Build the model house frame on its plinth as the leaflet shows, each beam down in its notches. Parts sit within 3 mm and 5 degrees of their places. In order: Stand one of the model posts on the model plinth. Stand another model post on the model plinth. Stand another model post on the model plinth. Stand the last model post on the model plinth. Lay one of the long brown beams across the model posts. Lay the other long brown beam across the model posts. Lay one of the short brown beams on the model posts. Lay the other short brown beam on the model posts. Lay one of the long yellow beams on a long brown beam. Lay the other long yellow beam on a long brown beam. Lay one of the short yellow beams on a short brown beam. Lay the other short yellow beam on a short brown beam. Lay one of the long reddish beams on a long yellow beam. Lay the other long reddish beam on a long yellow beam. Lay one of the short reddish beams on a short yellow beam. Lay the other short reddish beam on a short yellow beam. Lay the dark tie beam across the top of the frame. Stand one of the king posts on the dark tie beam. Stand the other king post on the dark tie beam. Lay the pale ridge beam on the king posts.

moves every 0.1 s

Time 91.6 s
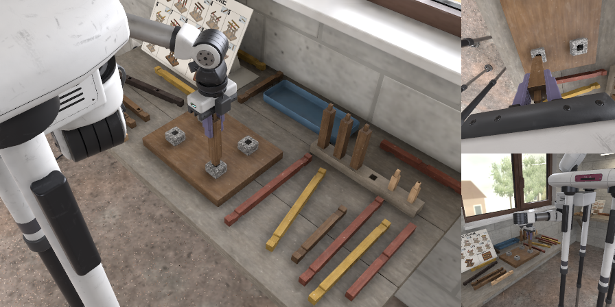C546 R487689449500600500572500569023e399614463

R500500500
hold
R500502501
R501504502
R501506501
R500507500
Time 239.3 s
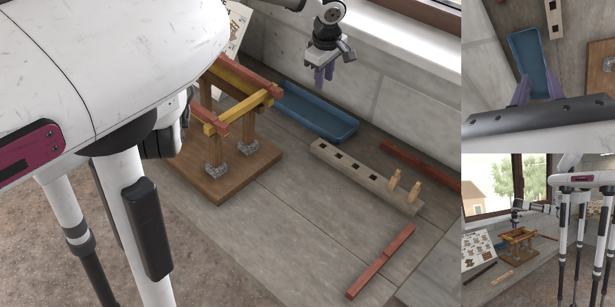C546 R561686491510599510429514431030e470603469

R546520476503500497500
R546521475503500497500
R545521475503500497500
R545521474503500497500
R545520474503500497500
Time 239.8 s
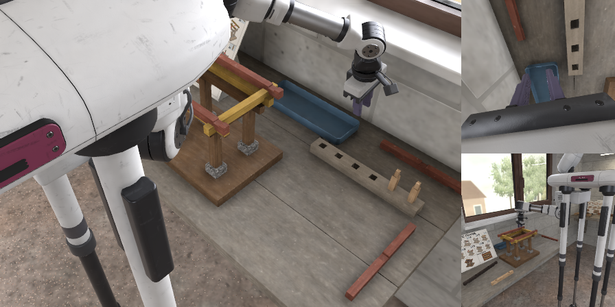C546 R586697477515598515430521432030e492610466

R546520474503500496500
R546521475503500496500
R545524477503500497500
R543526481502500498500
R532526489
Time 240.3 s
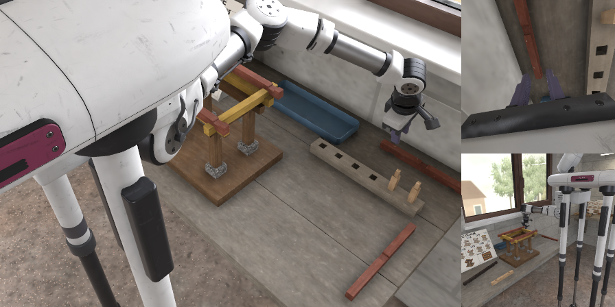C546 R610710464520596519431528433030e514621456

R519524497501500499500
R508515501
hold
hold
hold
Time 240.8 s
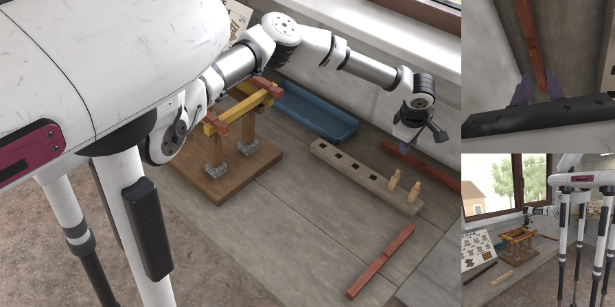C546 R615717463521596520431529434030e519627452

R503514504
R507527508
R507532508
R506526507
R503515504
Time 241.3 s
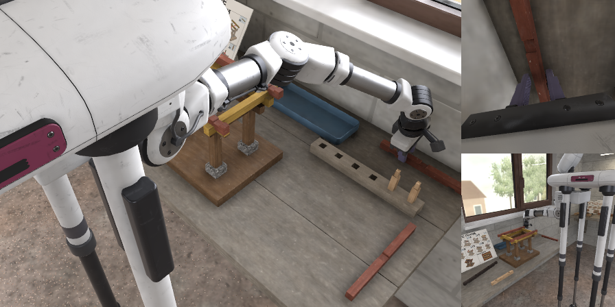C546 R618729467520596520431528433030e524636447

hold
hold
R500499500500500500471
hold
hold
hold
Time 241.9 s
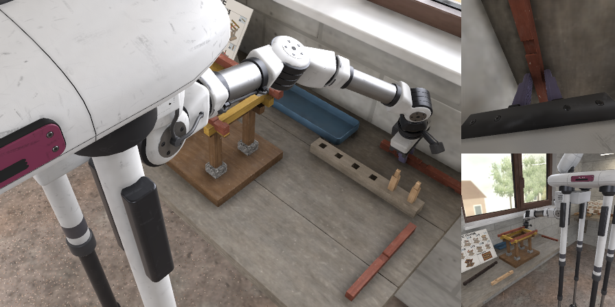C546 R619729467521596520431529433020e524637446

hold
hold
R499499500
R498492498
R497485497
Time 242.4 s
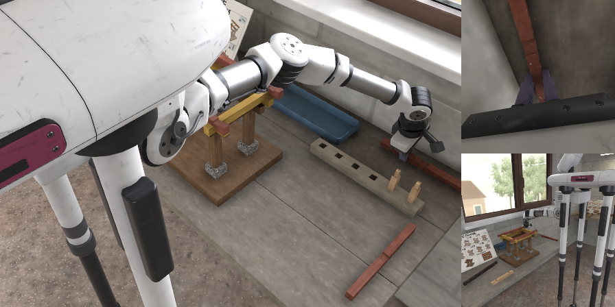C546 R618727466521596520431529434017e523636447

R496481496
R495481495
R497488497500500500500
hold
R500500500
hold
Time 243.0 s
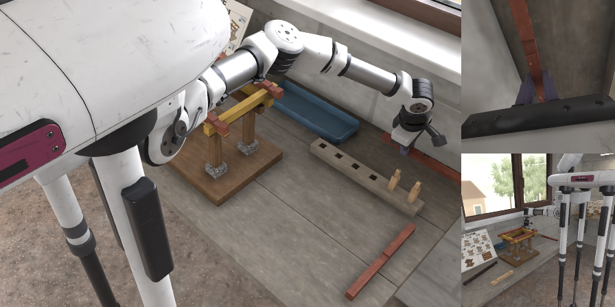C546 R616721465521596520431529434017e521630450

R499497499
R493487497500503500500
R486475496499506500500
R478468496498509501500
R473468495498513502500
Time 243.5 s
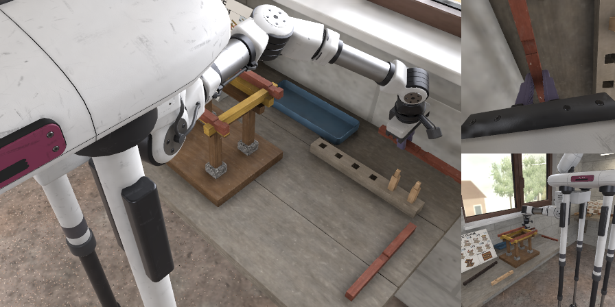C546 R611712463522596518426528439017e514623456

R471473496498515503500
R470476497498516503500
R468478498498516503500
R467478498498516503500
R466479498499516503500
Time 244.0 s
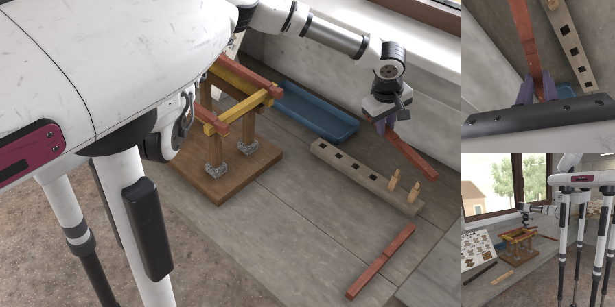C546 R594699462521597509410523463017e496612464

R465481498499515503500
R466481498499515503500
R467481498499516504500
R467481498499516504500
R467482499499516503500
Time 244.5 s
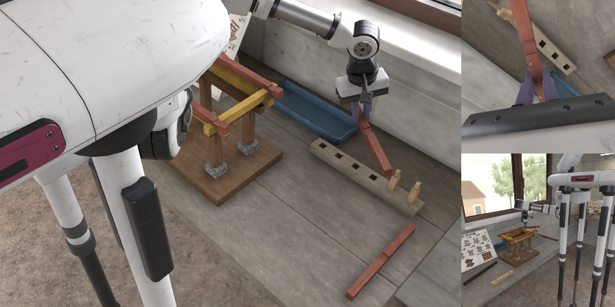C546 R576688461517598502402517490017e480604468

R467481500499516503500
R467480500499516503500
R467480500500515503500
R467480500500515503500
R467479499500516504500
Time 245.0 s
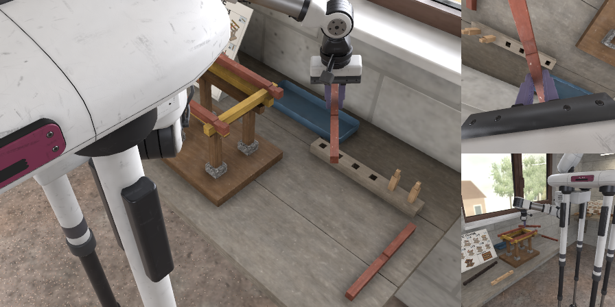C546 R558678461512599498403512519017e463598468

R467479499501516504500
R467479498501515503500
R466479498501515503500
R466480499501515503500
R467481501501515503500e472497493
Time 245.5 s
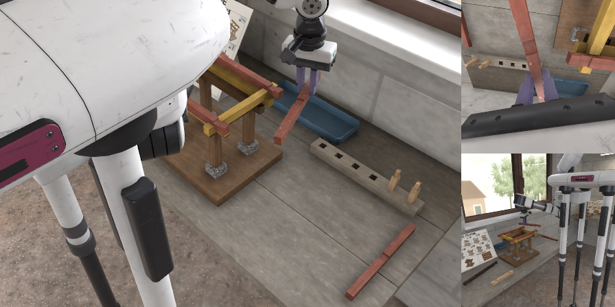C546 R540666460506600498412506547017e447591464

R467482501501515503500e470508495
R465484501501515503500e468510494
R460488500501515503500e464504489
R459494499501513502500e463502486
R470507499501509502500
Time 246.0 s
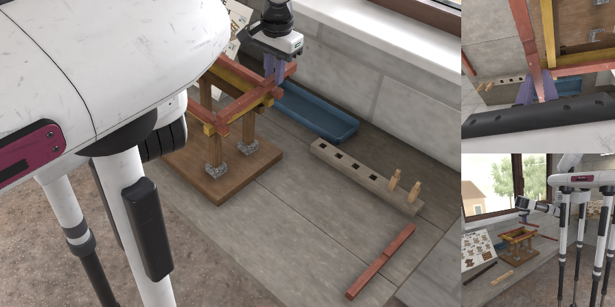C546 R519659460501600500428501569017e428593459

R484517499
R495515500500502501500
hold
hold
hold
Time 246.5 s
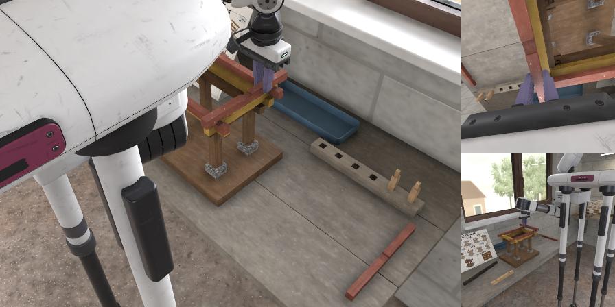C546 R515664460500600500431500572017e425596458

R501502500500499500500
R501504501
R500505500
R500506500
R500507500
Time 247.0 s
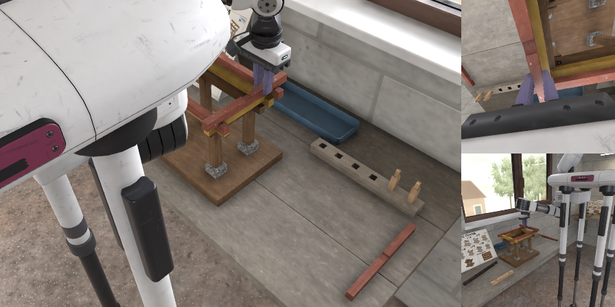C546 R515666460500600500430500572017e426597459

R500507500
R500504499
hold
hold
R500500500500499500515
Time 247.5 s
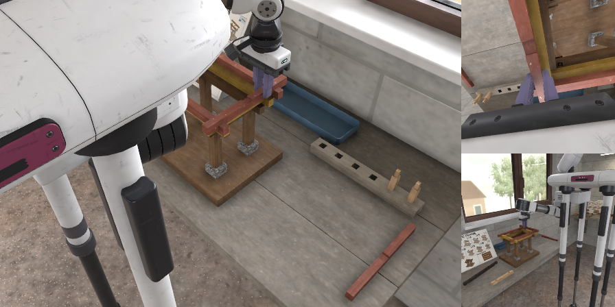C546 R515668460500600500430500572017e426597459

hold
R500500500500500500500
hold
hold
hold
R501497500
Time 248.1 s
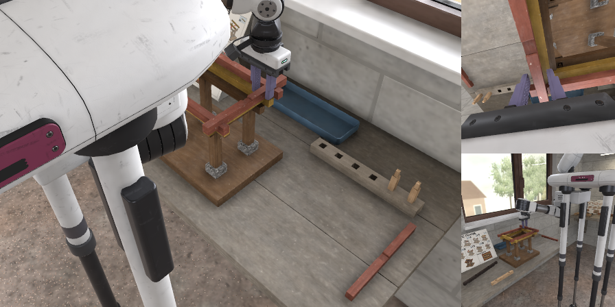C546 R515668460500600500430500572032e426597459

R501485500
R504474497
R516479486
R529492475
R535507470
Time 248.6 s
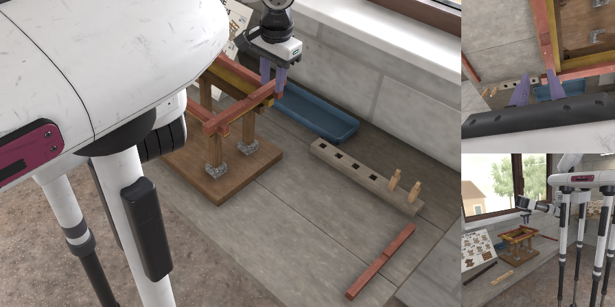C546 R522660455500600500430500572032e433592460

R536518469
R535524470
R535526470
R535526471
R534526472
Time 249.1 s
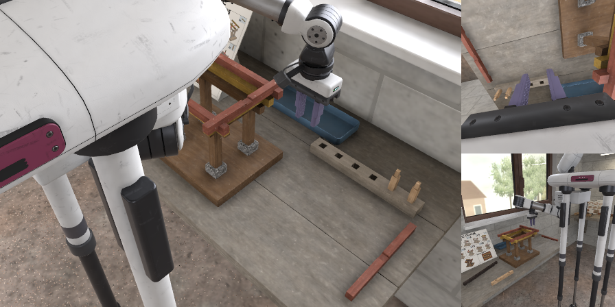C546 R541672438500600500430500572032e458595467

R535525471e550516504
R536525470e551518501
R537525470
R536526470
R535526471
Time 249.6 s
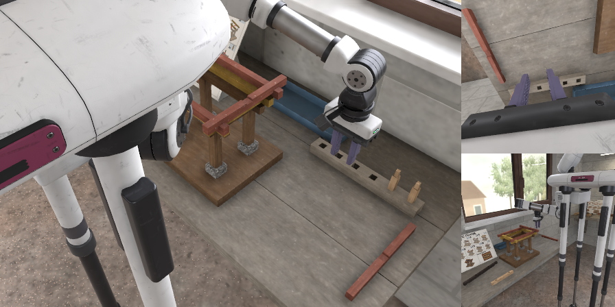C546 R561686422499600500430500572032e486604466

R534527471
R534526470
R534526470
R534526469500501499500
R535527470
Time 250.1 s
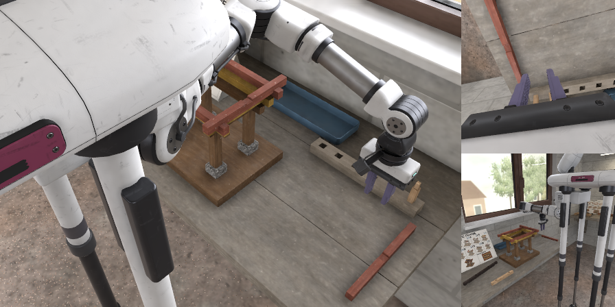C546 R580701405500600500430500572032e511614457

R533529472
R528530476
R519529483
R510524491
R504513497
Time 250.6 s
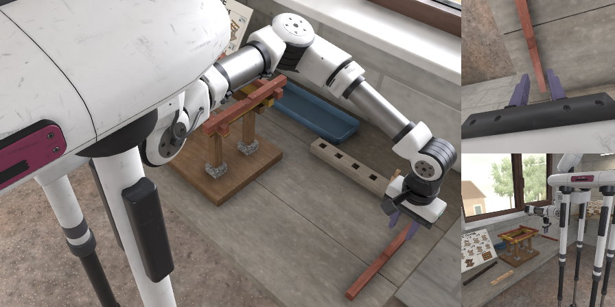C546 R592716394500600500431500572032e526625447

R501504500
R500500500
hold
R500502500
R501516501
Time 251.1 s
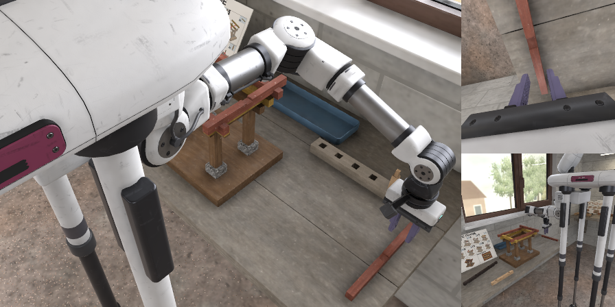C546 R592717394500600500431500572032e526626446

R501530501
R500533500
R500527500
R500515500
R500506500
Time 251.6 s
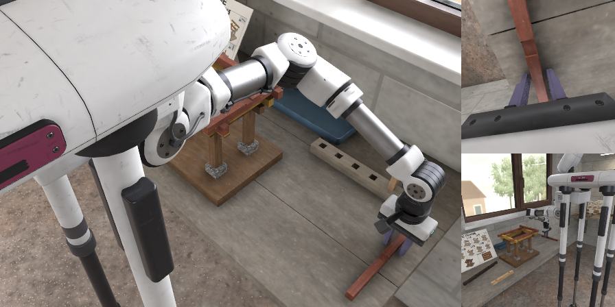C546 R592731394500600500431500572032e527634444

hold
R500499500500500500468
R500499500
hold
hold
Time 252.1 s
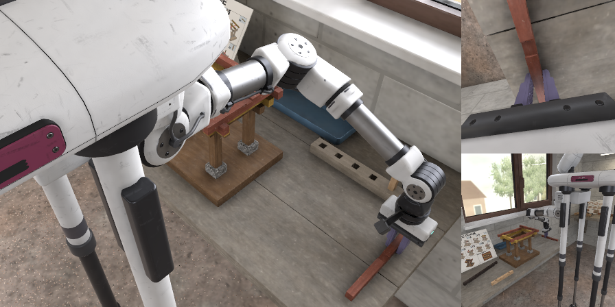C546 R593731394500600500431500572018e527634444

hold
hold
R500499500
R500492500
R500484500
R500480500
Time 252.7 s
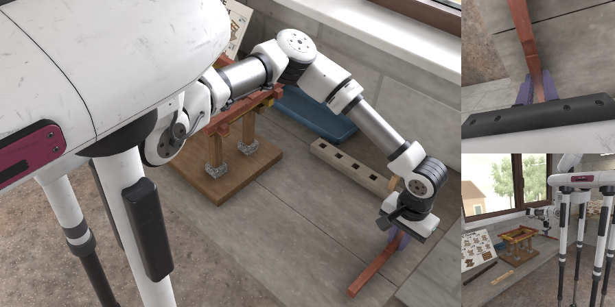C546 R593727394501600500431500572018e527632445

R500482500
R501488500
hold
hold
hold
hold
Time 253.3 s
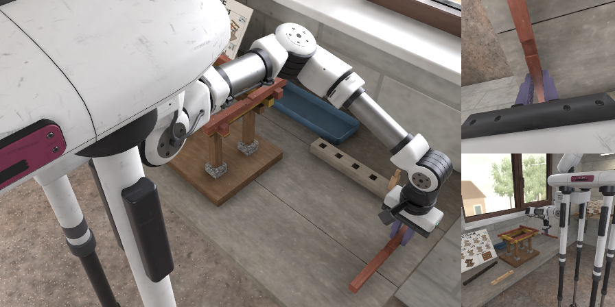C546 R593723394500600500431500572018e527629445

R500485500
R500468500
R499454499
R499447498
R499444501
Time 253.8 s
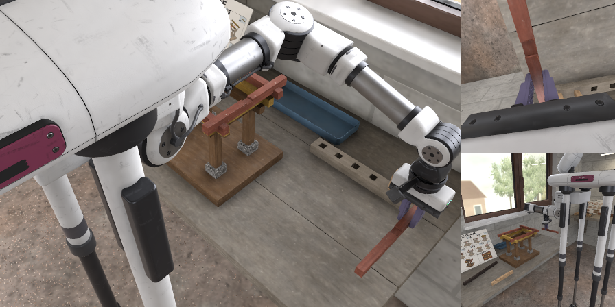C546 R593702394501600500431500572018e525619448

R498445504
R493447509
R488449513e481474511
R482453518e474477515
R476458523e468478517
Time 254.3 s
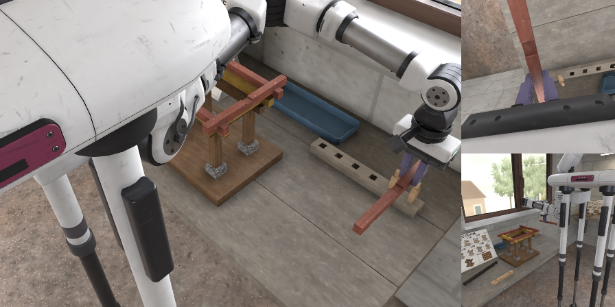C546 R586674401501600500431501572018e515604453

R470466527e463481518
R466472530e457484519
R464479533e454488518
R462484536e451492517
R461488537
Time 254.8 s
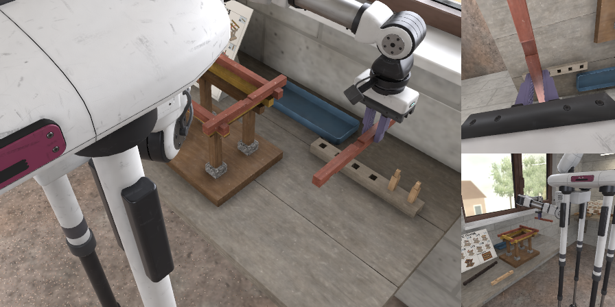C546 R567661418501600500431501572018e492596463

R461491537
R459495537
R458498537
R459500537
R460501537
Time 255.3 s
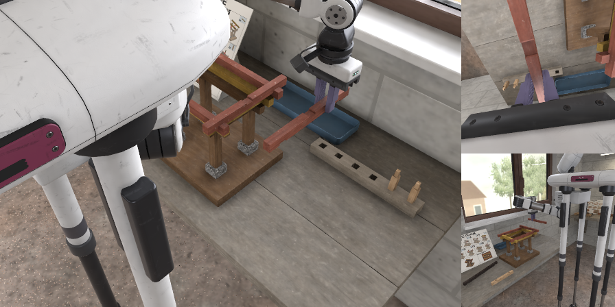C546 R545659439501600500431501572018e462596467

R459501536
R458500535e449507493
R459498535e452508491
R460498536
R460499538
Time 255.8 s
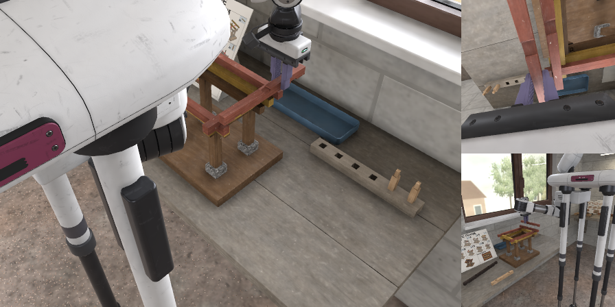C546 R523659458501600500431501572018e434599463

R459500538
R459500538
R460500537
R461500537
R461500537
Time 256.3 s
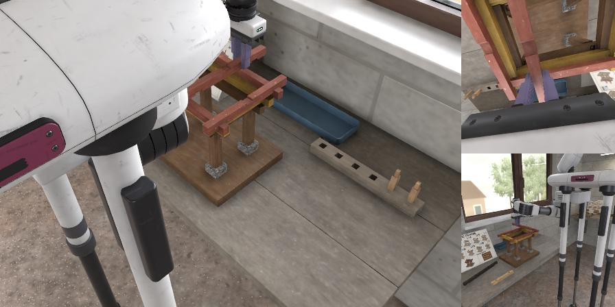C546 R501659479501600500431501572018e415602454

R460500537
R460500537
R460500537
R461501537
R461503536e490508493
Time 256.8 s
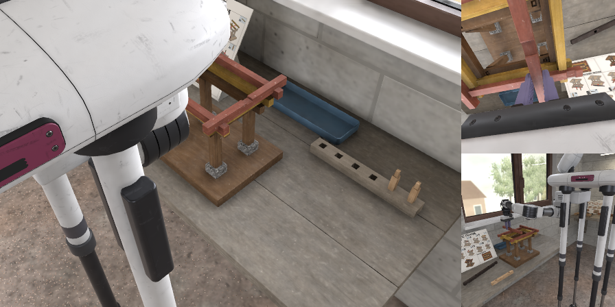C546 R479659499501600500431501572018e406605448

R463507533e492511495
R473513524e495509497
R484517515e497509499
R493511507
R498504502
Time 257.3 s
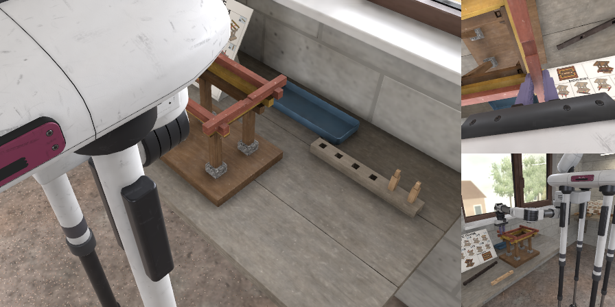C546 R469665509500600500431500572018e403610446

hold
hold
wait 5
R500502500
R500504500
R500506501
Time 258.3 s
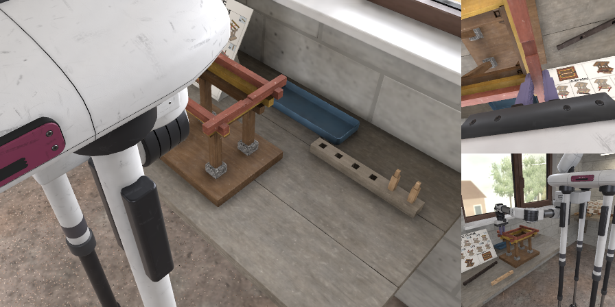C546 R469666509500600500431500572018e403610447

R500507501
R501508500
R501507500
R501504500
hold
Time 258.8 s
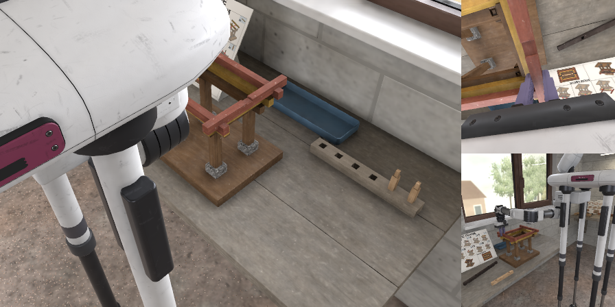C546 R469669509500600500431500572018e403612447

R500502500
hold
R500502500500500500515
hold
hold
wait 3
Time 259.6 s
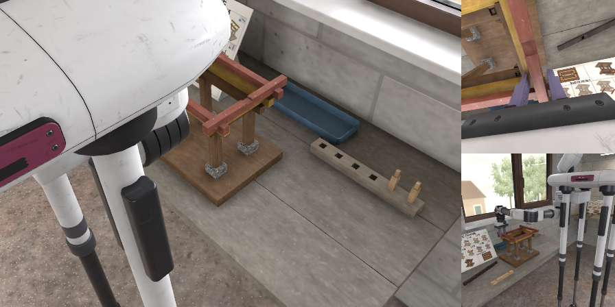C546 R469670509500600500431500572033e403612447

R500497500
R500485500
R497474503500502500500
R487477512500508500500
R477488522500513500500
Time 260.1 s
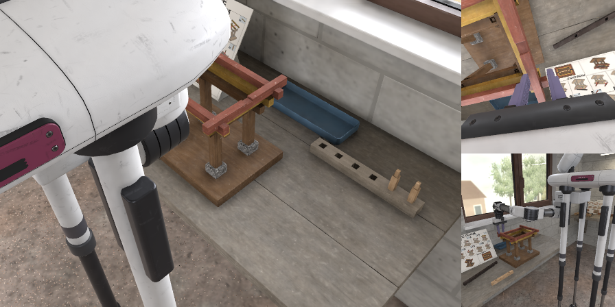C546 R465661512500600500437500577033e404608447

R475501525500516500500
R477509523500517500500
R478514521500517500500
R477516521501518500500
R477518521501518500500
